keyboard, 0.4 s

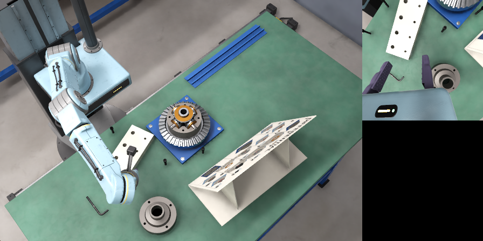R -207 1286 534, 6 79 61, 100 -9 2, 69. Base. Camera 1453, -3 87 49, 100 4 0

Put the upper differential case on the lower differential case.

> d12 f3 s13 k7 q12 l1
